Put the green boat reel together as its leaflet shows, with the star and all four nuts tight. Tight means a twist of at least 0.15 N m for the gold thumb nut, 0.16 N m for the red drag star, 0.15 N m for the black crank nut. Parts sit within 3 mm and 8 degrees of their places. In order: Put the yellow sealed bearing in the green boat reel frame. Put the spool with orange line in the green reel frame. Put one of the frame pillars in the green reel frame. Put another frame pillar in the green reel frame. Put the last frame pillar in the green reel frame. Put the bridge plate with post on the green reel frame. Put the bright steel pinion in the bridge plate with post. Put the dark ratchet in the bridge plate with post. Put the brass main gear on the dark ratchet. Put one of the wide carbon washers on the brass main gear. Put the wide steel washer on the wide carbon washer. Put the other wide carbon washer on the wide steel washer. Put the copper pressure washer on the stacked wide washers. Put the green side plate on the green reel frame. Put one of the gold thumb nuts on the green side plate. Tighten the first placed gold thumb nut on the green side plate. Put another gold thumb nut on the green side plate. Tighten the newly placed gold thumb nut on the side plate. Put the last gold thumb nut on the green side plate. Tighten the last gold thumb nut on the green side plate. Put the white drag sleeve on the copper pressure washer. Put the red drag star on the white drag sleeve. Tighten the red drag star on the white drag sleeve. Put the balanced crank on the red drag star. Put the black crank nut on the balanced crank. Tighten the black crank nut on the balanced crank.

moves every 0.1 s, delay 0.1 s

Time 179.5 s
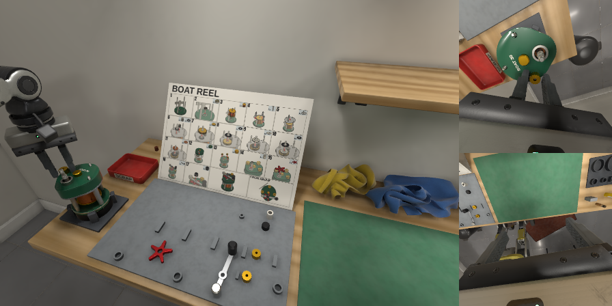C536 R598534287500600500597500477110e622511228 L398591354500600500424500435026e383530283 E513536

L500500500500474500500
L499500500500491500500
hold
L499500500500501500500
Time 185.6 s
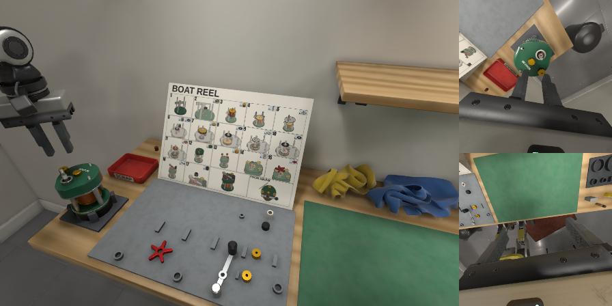C536 R598533287500600500597500477110e622511228 L406574351500600501407500464027e383526282 E513536

L550516485500485499500e505498507
L550516484500485499500e507497509
L551516484500485499500
L551515484500485500500
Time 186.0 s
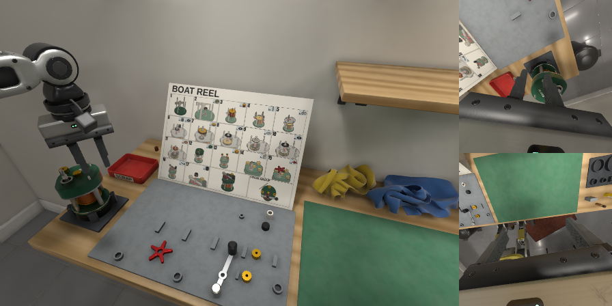C536 R598534287500600500597500477110e622511228 L425580345500600500415500447031e386525286 E513536

L550516484499485500500
L550516485499485499500
L551515485500484499500e525495523
L551515484500484499500
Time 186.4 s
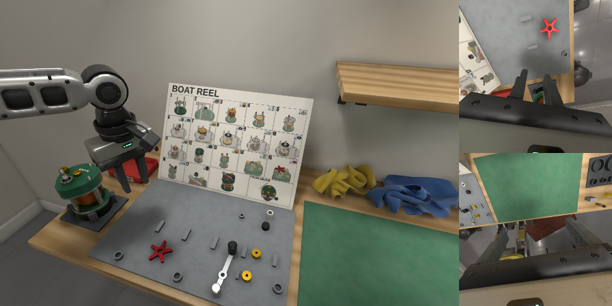C536 R598533287500600500597500477110e622511228 L448587338499600500430500429031e393524294 E513536

L550515484500485500500
L550516484500485500500
L550516484500485499500
L550516485500485499500e542503521
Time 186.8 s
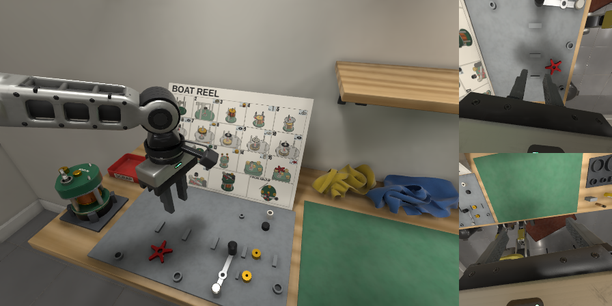C536 R598533287500600500597500477110e622511228 L473595329499600500450500413031e408524305 E513536

L550516486500485500500e546502519
L550516485500485500500e548506516
L550516484500485499500e547507512
L547517485501486499500
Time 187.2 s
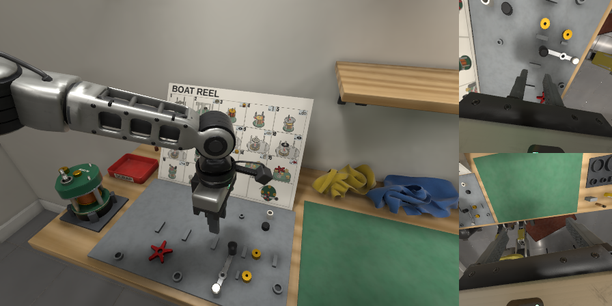C536 R598534287500600500597500477110e622511228 L495602323499600500471499404031e427526313 E513536

L541521487500487500500
L527524492500491500500
L512524497
L503515499
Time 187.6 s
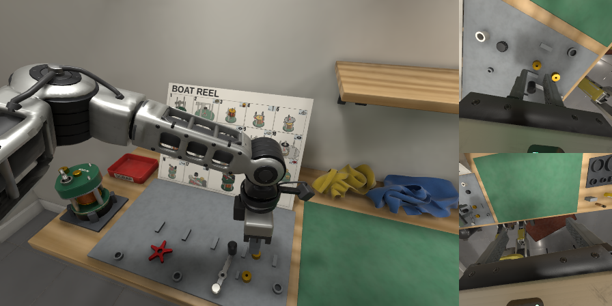C536 R598534287500600500597500477110e622511228 L513611317499600500490500401031e445531316 E513536

L500505500500500499500
hold
hold
L500506500
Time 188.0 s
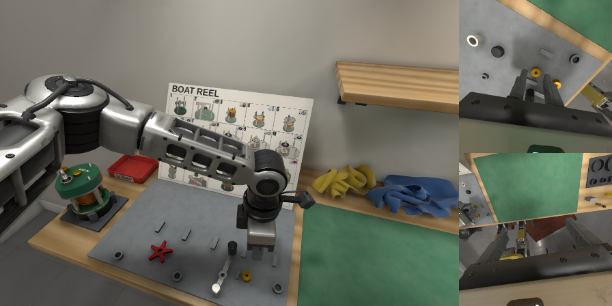C536 R598533287500600500597500477110e622511228 L513615317500600500490500400031e446534316 E513536

L501512500
L501513499
L500510500
hold
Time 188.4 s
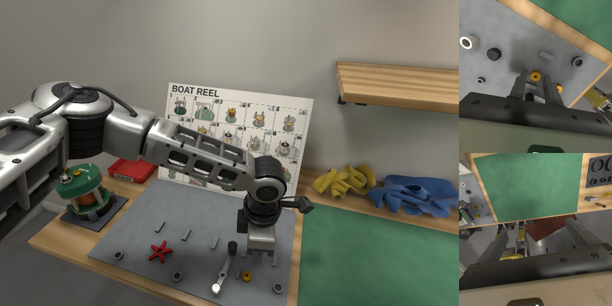C536 R598533287500600500597500477110e622511228 L514619317500600500490500400031e447536316 E513536

hold
L500500500500500500469
hold
hold
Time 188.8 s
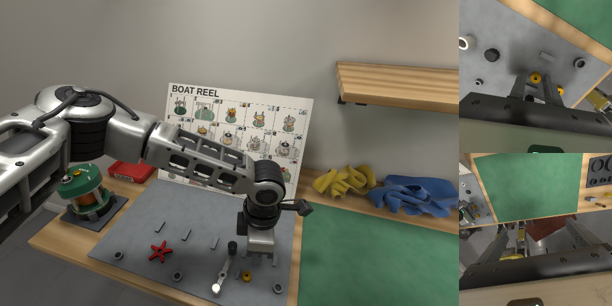C536 R598533287500600500597500477110e622511228 L514620317500600500490500400019e447537316 E513536

hold
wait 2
L498486501500498500500
L495472502500494500500e493482500
L486468506500485500500e483477499
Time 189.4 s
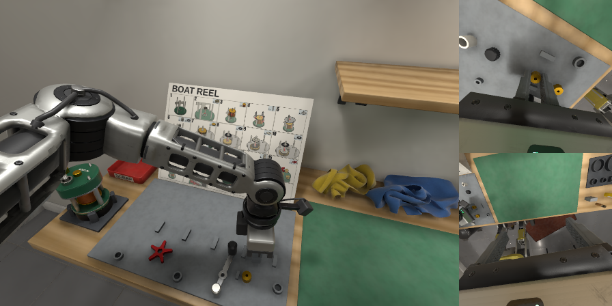C536 R598533287500600500597500477110e622511228 L513620317500600500490500400019e447536316 E513536

L477472510500476500500
L472480512500471500500
L471487512500470500500
L472492511499469500500
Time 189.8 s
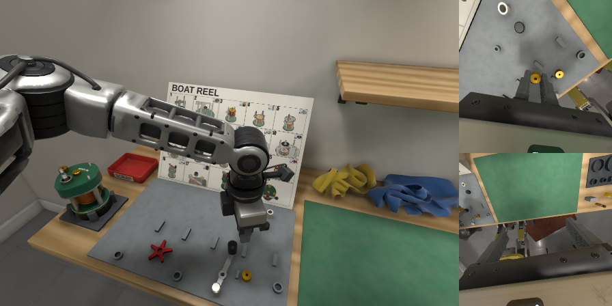C536 R598533287500600500597500477110e622511228 L505606321500600501524500403019e436527315 E513536

L472492511499469501500
L471492511500469501500e476491493
L471491512500469500500
L471491512500470500500
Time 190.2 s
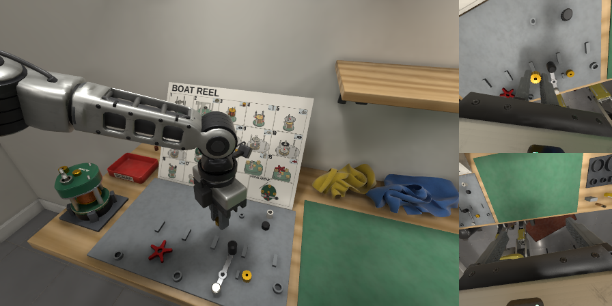C536 R598533287500600500597500477110e622511228 L494602325500600500561500421019e425525312 E513536

L471492511500470501500
L471492512500469500500
L471492512500469500500e479495489
L471492512500470500500e481495489
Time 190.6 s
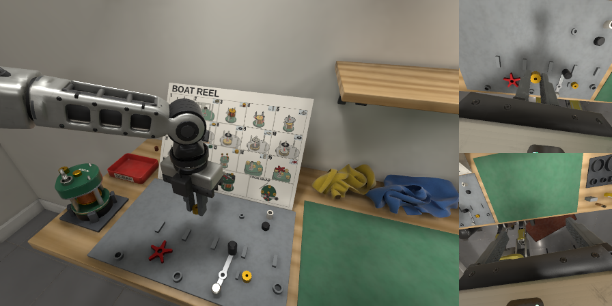C536 R598534287500600500597500477110e622511228 L481599330500600500590500457019e413524308 E513536

L472492512500470500500e482496489
L471492512500469501500
L471491512500469501500
L471491512500470500500
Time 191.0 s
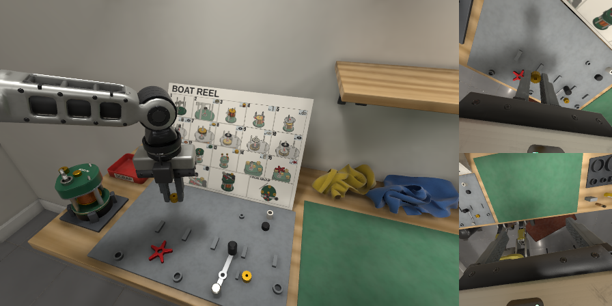C536 R598534287500600500597500477110e622511228 L466595336500600500600500510019e405522303 E513536

L472491513500470500500
L472492512500469500500
L472492512500469500500
L471492512500470500500e490498491
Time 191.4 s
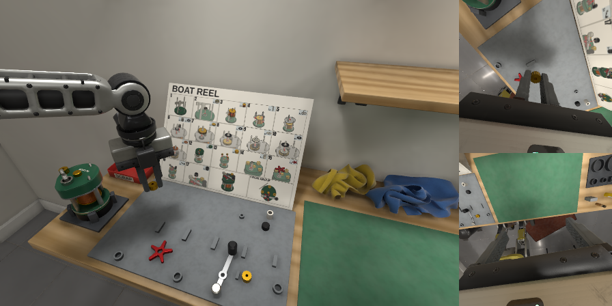C536 R598534287500600500597500477110e622511228 L454591342500600500584500554019e398522298 E513536

L471492512500470501500e491496491
L471492512500469501500e492498492
L471492512500469500500e492500492
L472491512500470500500e493501493
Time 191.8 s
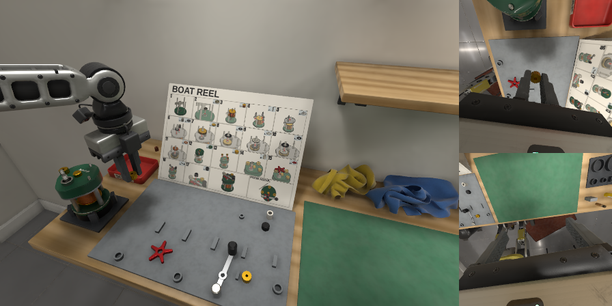C536 R598534287500600500597500477110e622511228 L441588347500600500550500587019e394522294 E513536

L472492512500470500500e495498494
L472492512500469501500e496498495
L471492512501469501500e496501496
L471492512501470500500e497500497
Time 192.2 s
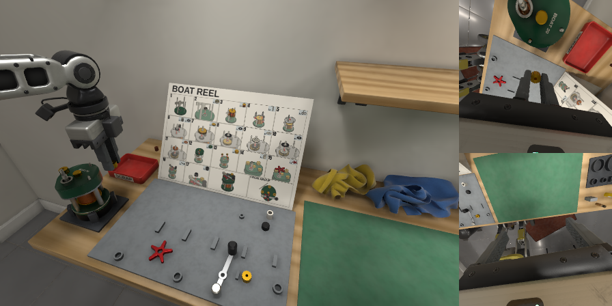C536 R598534287500600500597500477110e622511228 L428584353500600499505501600019e391521291 E513536

L471492512500470500500
L472494512500470500500
L473499511500471501500
L481510508500479501500
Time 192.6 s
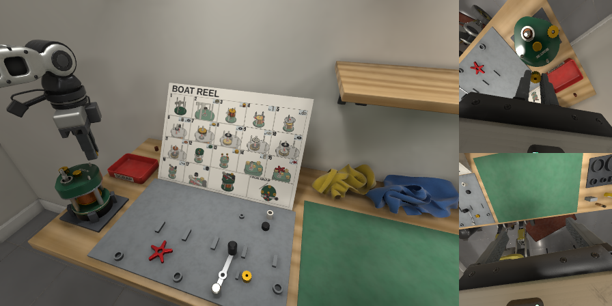C536 R598534287500600500597500477110e622511228 L415581358501600500459500591019e390521291 E513536

L490518504500489500500
L496514501500496500500
L499505500
hold
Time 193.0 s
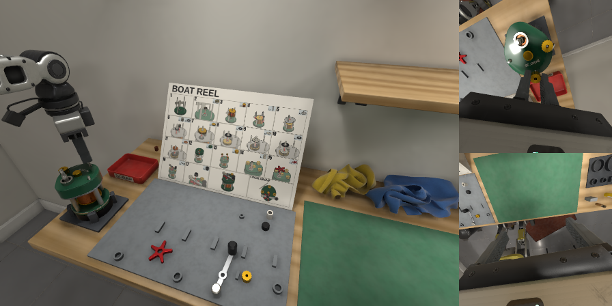C536 R598534287500600500597500477110e622511227 L410586360500600500440500580019e391523291 E513536

hold
L501501501
L501503502
hold
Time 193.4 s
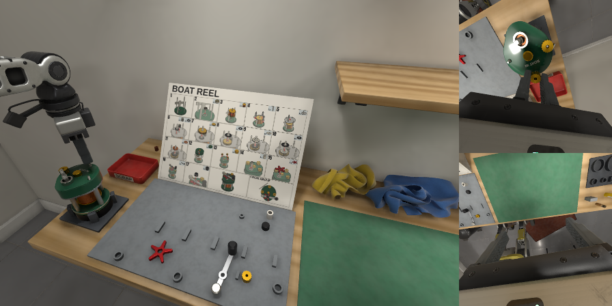C536 R598534287500600500597500477110e622511228 L410586360500600500441500580019e391524291 E513536

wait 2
L500500500
L500501500
L500503500
L500504500500501500500
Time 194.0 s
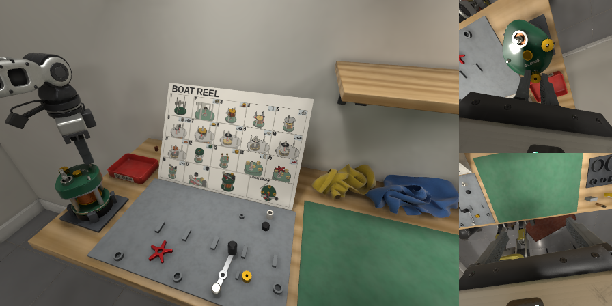C536 R598534287500600500597500477110e622511228 L410587361500600500441500581019e391524292 E513536

L500504500500508500500
L500504500500517500500
L500505500500525500500e501499501
L500506500500531500500e500499499
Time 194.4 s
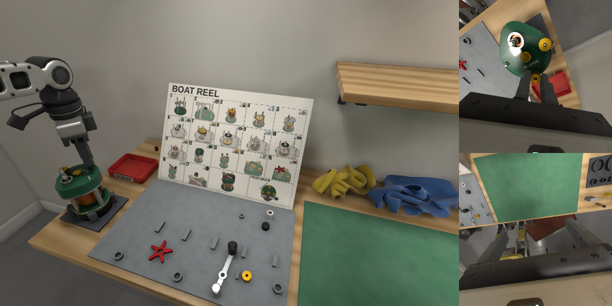C536 R598534287500600500597500477110e622511228 L410588361500600500452500588019e391525292 E513536

L500506500500541500500e499502499
L501502500500551500500e500502501
L501502501500555500500
L501502501500555500500
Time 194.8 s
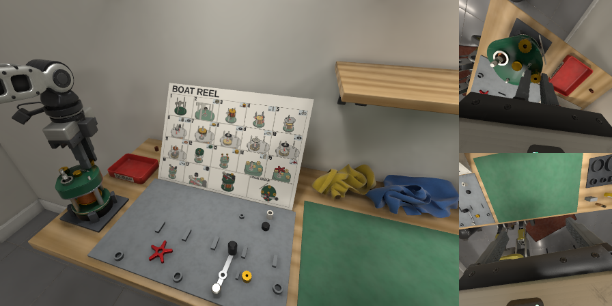C536 R598534287500600500597500477110e622511228 L410590361500600500500500600019e391525292 E513536

L501502500500555500500
L501502500500556500500e500499500
L501502500500556500500
L501502500500555500500
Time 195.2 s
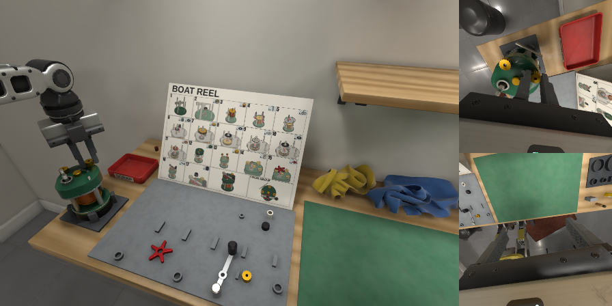C536 R598534287500600500597500477110e622511228 L410590361500600500581500558019e391525292 E513536

L501502500500555500500
L501502500500556500500
L501502500500556500500e501499502
L501502500500555500500
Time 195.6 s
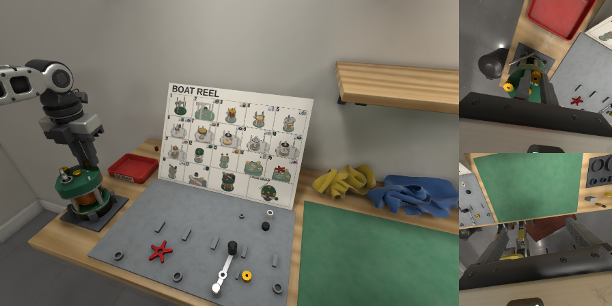C536 R598533287500600500597500477110e622511228 L410590361500600501599500489019e390527291 E513536

L501502500500555500500
L501502500499556500500
L501502500500556500500e500500500
L501502500500555500500
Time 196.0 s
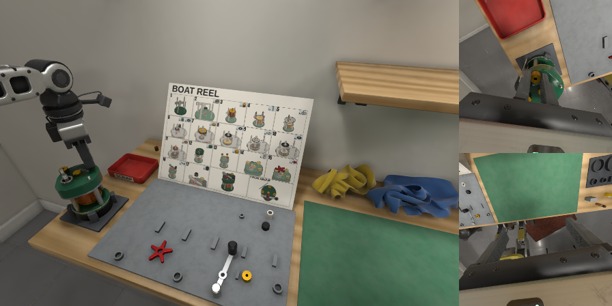C536 R598533287500600500597500477110e622511228 L410590361500600500549500413019e390527292 E513536

L500502500500555500500
L500502500500555500500
L500502500500555500500e501500502
L500502500500556500500
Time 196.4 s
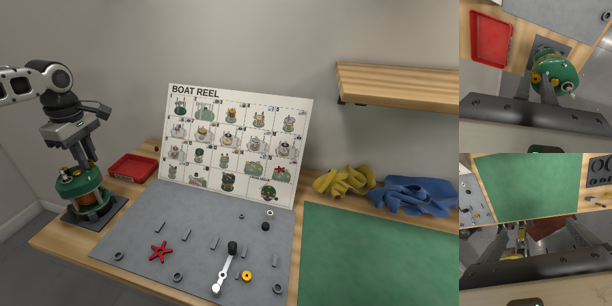C536 R598534287500600500597500477110e622511228 L410590361500600500478500402019e390528292 E513536

L500502500500556500500
L500502500500555500500
L500502501500555500500e501499501
L500502501500552500500
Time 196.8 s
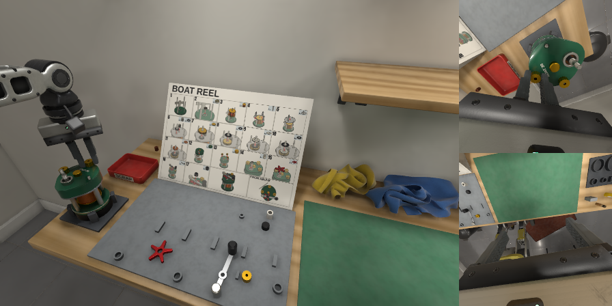C536 R598533287500600500597500477110e622511228 L410590361500600500408500461019e390528292 E513536

L500502501500532500500
L500502501500511500500
hold
hold
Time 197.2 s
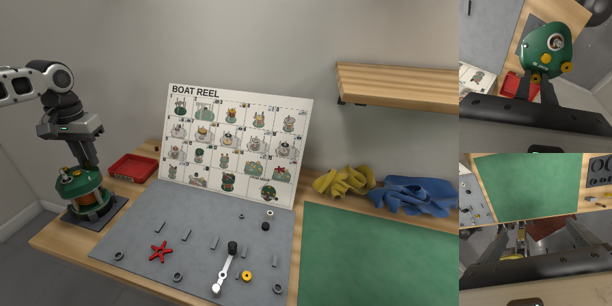C535 R598534287500600500597500477110e622511228 L410590361500600500400500509019e390528292 E513536

L500501500500500500515
L500500500500496500507
L500500500500475500500
L500499500500453500500
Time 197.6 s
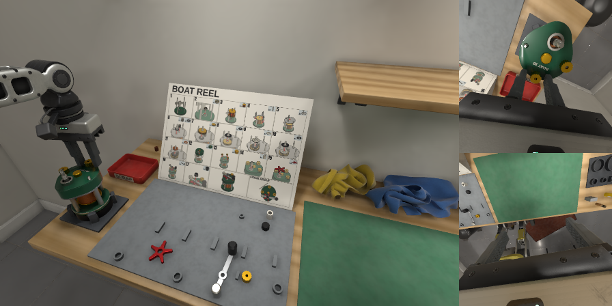C536 R598534287500600500597500477110e622511227 L410590361500600500400500508025e390528292 E513536

L500500500500443500500e500497499
L500500500500441500500
L500499500500441500500
L500500500500442500500
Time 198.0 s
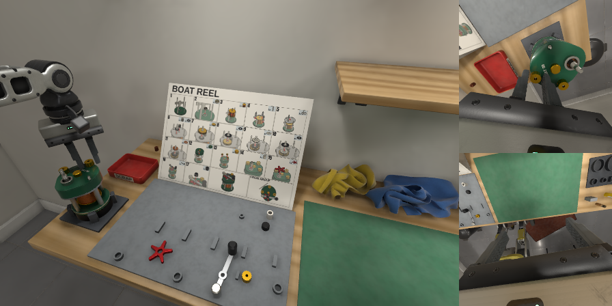C536 R598534287500600500597500477110e622511228 L410590361500600500425500434026e390528292 E513536

L500500500500442500500e501496501
L500500500500441500500
L501499500500441500500
L500500499500442500500
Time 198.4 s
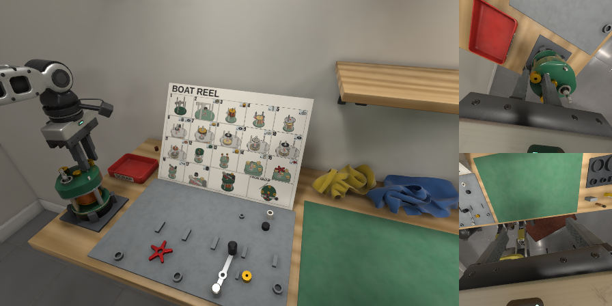C536 R598534287500600500597500477110e622511228 L410590361500600501504501400026e390527291 E513536

L500500500500442500500e501497501
L500500500500441500500
L500500500500441500500
L500501500500442499500e501497501
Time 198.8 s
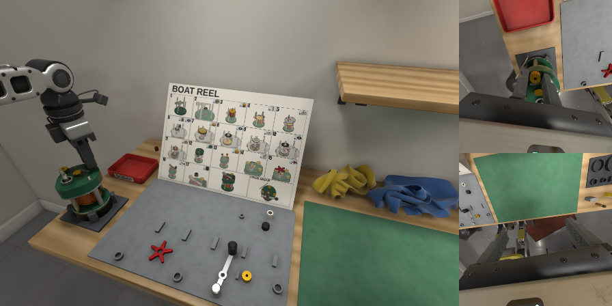C536 R598534287500600500597500477110e622511228 L410589361500600501580501441026e390526291 E513536

L500500500500442499500
L500499500500441500500
L500500500500441500500
L500501500500442500500e501498501
